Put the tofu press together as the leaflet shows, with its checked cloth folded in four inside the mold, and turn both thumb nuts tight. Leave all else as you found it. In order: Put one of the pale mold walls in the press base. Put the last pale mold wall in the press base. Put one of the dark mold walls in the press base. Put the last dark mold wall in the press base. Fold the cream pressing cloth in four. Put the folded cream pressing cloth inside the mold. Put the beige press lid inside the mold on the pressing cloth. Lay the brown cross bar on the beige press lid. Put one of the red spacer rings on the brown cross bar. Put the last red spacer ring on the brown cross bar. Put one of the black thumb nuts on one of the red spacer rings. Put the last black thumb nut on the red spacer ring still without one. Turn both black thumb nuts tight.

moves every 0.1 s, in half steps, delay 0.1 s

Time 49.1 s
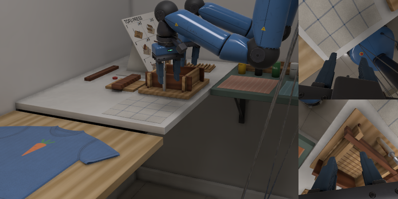C518 R536595643494599516406499465046e619558631 L513594582504599513597493523047e580560538

R426522426482580497500 L414522493487570508500
R409530436484576502500 L411528503491566509500
R392536449485572504500 L409534512493560509500
R402538465489556504500 L425536517495548509500
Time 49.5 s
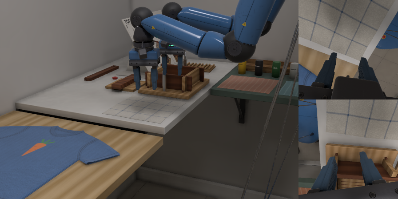C518 R518601628501600505403500524046e600552628 L494600582504600503596497472047e565556545

R426536481493534503500 L449534517497530508500
R457526491495518503500 L474526512497514506500
R484510500 L491510507
hold
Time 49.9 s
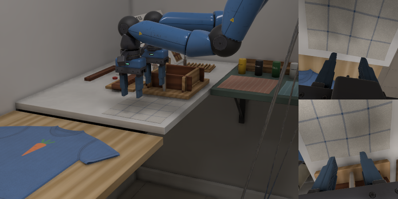C518 R504607624501600501411500546046e584543627 L484607585501600500589499454047e556553549

hold
hold
R500530500 L500534500
R502558498 L498566498
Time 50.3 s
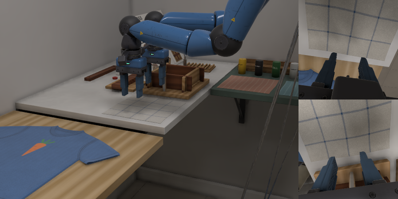C518 R505608624500600500411499546046e584543627 L484607585500600500589500454047e556553549

R502560498 L502566500502500500500
R500546500 L504552503
R502538502 L504542501
R502532502 L502530500
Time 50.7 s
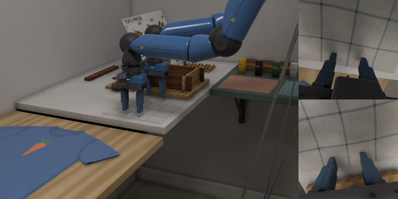C518 R505620624500600500411500546046e583542627 L484621585500600500589500454047e556553549

R500520500 L500518500
R500508500 L500510500
L500504500500500500497
L500504500500500500496
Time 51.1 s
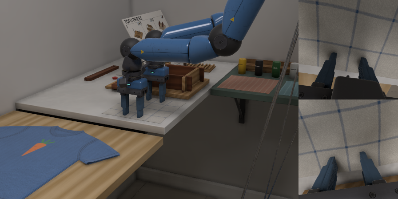C518 R505624624500600500411500546046e581541627 L484624585500600500589501454047e555552550

R500502500 L500504500500500500490
R500502502500498500497 L500504500500500500508
L500504500500500500497
R500502500
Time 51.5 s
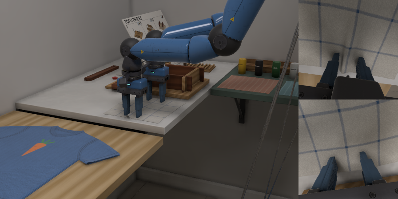C518 R505624624500600500411500546046e581541627 L484624585500600500589500454037e555552550

R500502500500500500508
L502504498
R500502500500500500497 L502504498500500500497
hold
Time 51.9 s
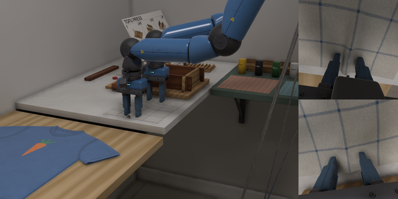C518 R505624624500600500411500546044e581541627 L484624585500600500589501454031e555552550

L500504500500500498497
R500502500500500500508
R500502500500500500497 L500504498500500500497
L502504498
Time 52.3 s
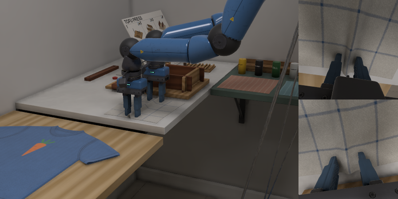C518 R505624624500600500411500546040e581541627 L484624585500600500589500454025e555552550

L502504498500500500497
R500502500500500500508
R498502502500500500497 L502504498500500500497
hold
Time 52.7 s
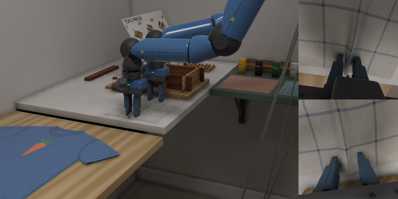C518 R505624624500600500411500546037e581541627 L484624585500600500589501454019e555552550

R500502500 L500504500500500498497
hold
R500502500500500500497 L500504498500500500497
hold
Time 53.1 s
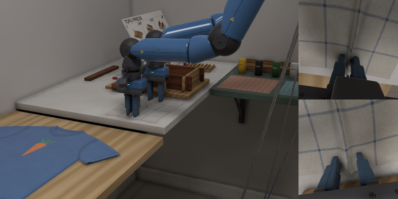C518 R505624624500600500411500546032e581541627 L484624585500600501589500454013e555552550

R500502500500500500497 L502504498500500500497
hold
R500502500500500500497 L500504500500500500497
hold
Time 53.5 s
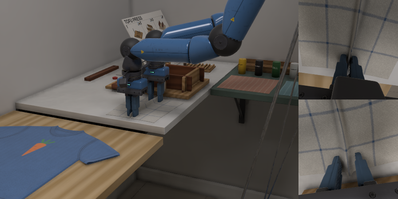C518 R505624624500600500411500546026e581541627 L484624585499600501589501454005e555553550

R500502500500500500497 L502504498500500498497
hold
R500502500500500500497
hold
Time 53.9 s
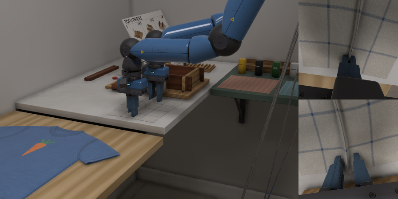C518 R505624624500600500411500546020e581541627 L484624585500600501589500454002e555552550

R500502500500500500497
L500504500498500500508
R500502502500500500497
hold
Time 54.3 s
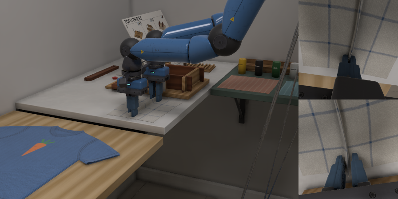C518 R505624624500600500411499546014e581541627 L484624585500600500589500454002e555552550

R498502500500500500497
hold
R500502500500500500497
hold
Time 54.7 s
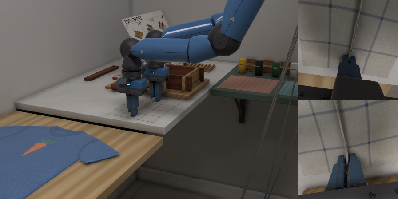C518 R505624624500600500411499546006e581541627 L484624585500600500589500454003e555552550

R500502500500500500497
hold
hold
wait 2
R498498502498500500490 L500500498500500500490
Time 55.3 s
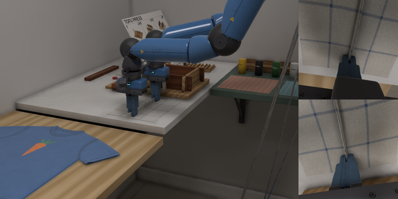C518 R505624624499600500411499546002e581541627 L484624585500600500589500454003e555552550

R495490503 L498492500
R487466506500500500500 L489468506
R480442511 L480444513
R474430514 L473430516
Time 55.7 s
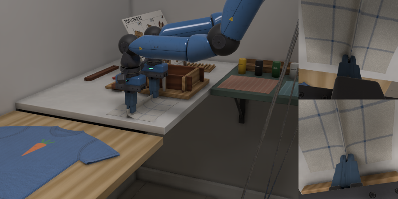C518 R503619625499600500411500546002e581541628 L482619586500600500589500454002e555552550

R472426512 L471426516
R472424512 L469424516
R470426512 L470424514
R472434512 L474432512
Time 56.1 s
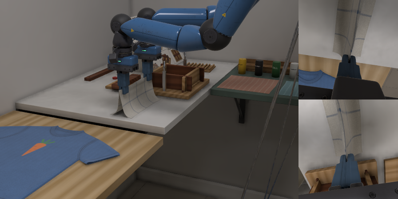C518 R497602628499600500411499546002e578538629 L476603589500600500589500454002e549549553

R476442511 L480444511
R487466506 L489468506
hold
hold
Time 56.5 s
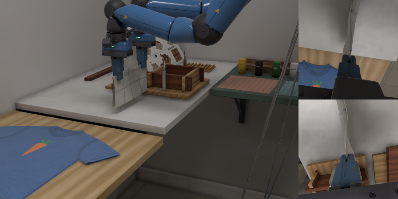C518 R493593630500600500411500546002e573534630 L472593591500600500589500454002e543545556

L502500500
hold
hold
L500500500
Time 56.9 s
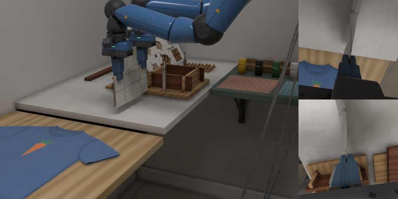C518 R493593630500600500411500546002e573534630 L472593591500600500589500454002e543545556

R507506497502500502500 L507508497502500502500
R520520489505500509500 L520522491505500507500
R531532482506500513500 L531532482506498513500
R537536481508500515500 L538536479508498515500
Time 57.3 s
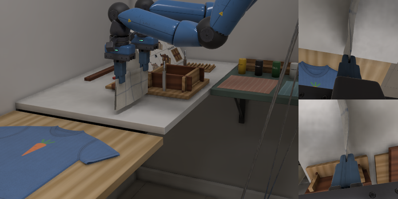C518 R495596629496600502411495546002e576537629 L475597590496600502589504454002e547548554

R539536480508500515500 L539536480508500515500
R537538481508500515500 L539536482508500515500
R535540483508500515500 L537538483508500515500
R535540483508500515500 L535540483508500515500
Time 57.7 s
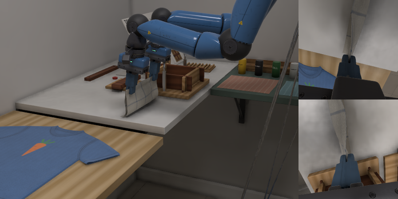C518 R504604624484598508413482545002e591547626 L484605585485598508588517456002e562555546

R535538483508500515500 L535540483508500515500
R537538483508500515500 L535538481508500515500
R537538483508500515500 L535538481508500515500
R537538483508500515500 L535536483508500515500
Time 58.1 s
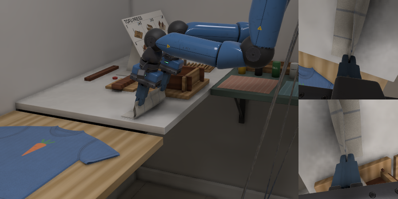C518 R511613620473595514415470544002e605554625 L491614582473595514585530457002e577559539

R535538483506500515500 L533532485508500515500
R533534485506500513500 L530532486506500513500
R524524489505500509500 L524526489504500511500
R509510493 L511512494
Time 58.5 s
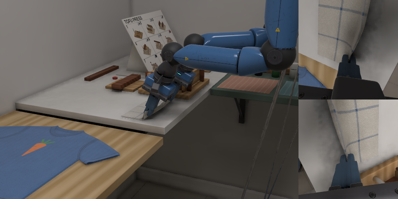C518 R519621617464591519419459542002e616558625 L498621578464591519581541459002e590560533

R500502498500500502500
hold
hold
hold
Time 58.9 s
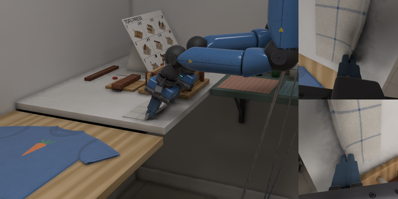C518 R519622616462591519420458542002e618558625 L499622578463591519581542459002e592560531

hold
hold
R500498498
hold
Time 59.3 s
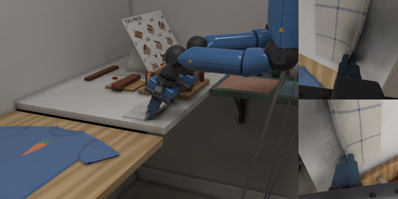C518 R519621616462591519420458542002e618558625 L499622578463591519581542459002e592560531

R500500500
hold
R500500500502500500520 L502500500500500500520
hold
R500498500500500500500
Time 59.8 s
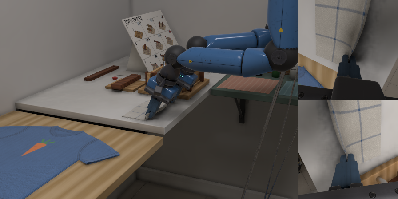C518 R519622616462590520420457542002e618558625 L499622578463591519581542459002e592560531

hold
hold
hold
R502498500 L500496500
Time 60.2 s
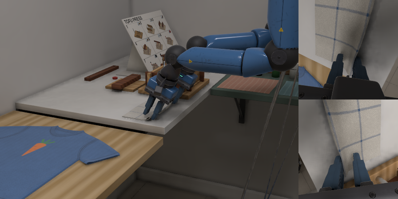C518 R519621616462590520420457542022e618558625 L499622578463591519581542459022e592560531

R502476500 L500480500
R504450503 L500462500500498500538
R523436520498506500500 L499456508498488498500
R547434539496512497500 L497462518499476494500
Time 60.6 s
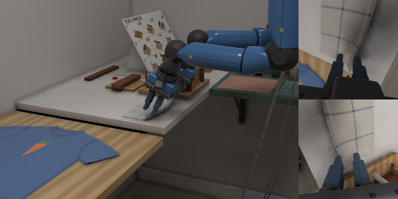C518 R520614617462590519420457542022e619558625 L499616578463591518582542460022e593560531

R569436563494520497500 L498470526498458488500
R585442582492530497500 L499478530496440483500
R593452591490536498500 L497484532497432481500
R597460592488540498500 L497488532499432480500
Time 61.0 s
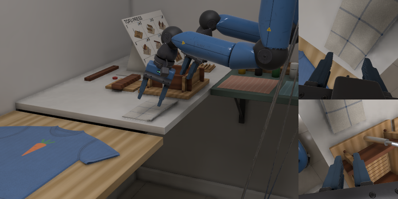C518 R536600632467592521428461558022e632560629 L499610584468595504594533492060e585560535

R599464592488544498500 L499488530503432480500
R601466592488546498500 L502488529505430481500
R600470590488544500500 L501490531509430481500
R600474590488542502500 L501490535511430483500
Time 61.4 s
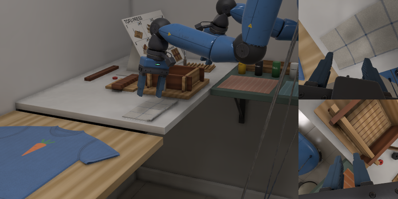C518 R559592652474594521451469581022e648559629 L498608590484598493588518543060e573558545

R598480590490538500500 L498492538513432484500
R592486587494534501500 L498494542512434486500
R574498572496524501500 L496500542512446490500
R555508553498514500500 L496504538509462493500
